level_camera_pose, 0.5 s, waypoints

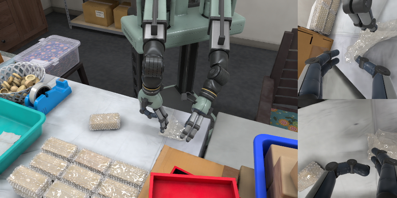R -6 661 652, -7 100 4, 85 8 -51, 24, tips 0 26 99, 12 67 147, -12 68 147. L 124 660 574, -50 61 -61, -2 70 72, 36, tips 0 25 144, 12 -27 147, -12 -28 147. Camera 692, 0 65 76, 100 1 0
R498665413493600504585508449024t500500500i500500500m500500500 L531665393450561439498570572036t500500500i500500500m500500500

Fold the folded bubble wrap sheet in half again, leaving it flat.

R499666410490599503595511470025t500501503i500502500m500501500 L531666393450561439498570572048t500513503m500499500
